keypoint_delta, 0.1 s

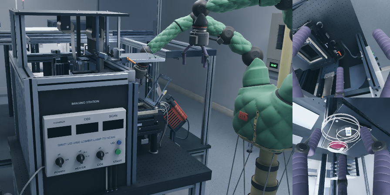R -69 507 1958, -33 93 16, 4 18 -98, 69. L 236 264 1477, 0 100 0, 43 0 -90, 102. Camera 780, 1 27 96, 100 -3 0

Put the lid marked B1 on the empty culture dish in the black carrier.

R480508495500501489498497515 L500500500501500500501499500
